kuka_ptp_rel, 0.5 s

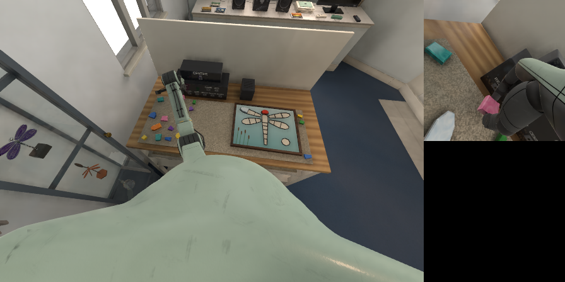R joints -26 40 70 -13 -73 3, 765 288 59, 6 -16 -98, 95 32 0, 16, tips 19 32 149, 20 82 150, 8 52 78, -14 50 70. Torso joints 565. Camera 94 8 746, 47 5 -88, 12 -99 0

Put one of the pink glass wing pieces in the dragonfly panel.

PTP_REL {A1 5.73, A2 -4.56, A3 11.58, A4 6.93, A5 -5.26, A6 -11.23}
GRIP(1.9)
SET_middle({middle_x 0.0, middle_y 1.7, middle_z -1.5})
SET_ring({ring_x 0.0, ring_y 2.2, ring_z -1.2})
